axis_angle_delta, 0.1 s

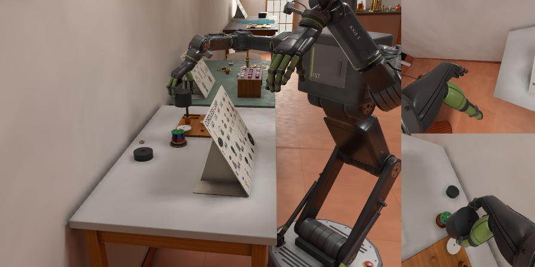R 443 -470 222, -1 0 -100, 99 -11 -1, 70, tips 15 4 125, 24 90 125, 6 90 125, -10 43 56, -22 42 51. L 549 215 436, 0 0 -100, -100 0 0, 96, tips 15 12 123, 21 -106 124, 4 -106 125, -13 -107 122, -28 -104 102. Base. Camera 1267 873 708, -52 -76 -40, -82 57 -3

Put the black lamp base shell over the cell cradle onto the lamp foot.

right position: 2.9 0.9 -4.6; rotation: -0.18 -0.34 0.92 1.6; gripper: 5.6; thumb: 0.0 1.4 0.0; index: -0.1 -0.6 0.0; middle: 0.0 -0.8 -0.1; ring: 0.0 0.0 0.0; little: 0.1 -0.1 0.1
left position: 0.0 0.0 0.0
base: 0.0 0.0 0.0
